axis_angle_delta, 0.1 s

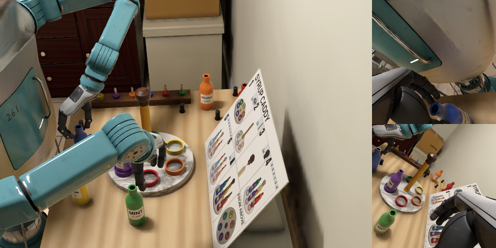R 510 -145 247, 0 0 -100, 11 99 0, 59, tips 15 10 124, 21 84 125, 4 84 125. L 217 106 118, 0 0 -100, 62 79 0, 40, tips 15 -20 124, 23 -74 125, 6 -74 125. Base. Camera 789 -874 1026, -20 74 -64, 97 23 -4

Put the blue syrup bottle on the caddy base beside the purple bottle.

right position: 0.0 0.0 0.0; gripper: 6.0; thumb: 0.0 0.1 0.0; index: 0.0 0.0 0.0; middle: 0.0 0.0 0.0
left position: 0.0 0.0 0.0; gripper: 3.3; thumb: 0.0 -0.7 -0.1; index: 0.0 0.4 -0.1; middle: 0.0 0.3 0.0
base: 0.0 0.0 0.0
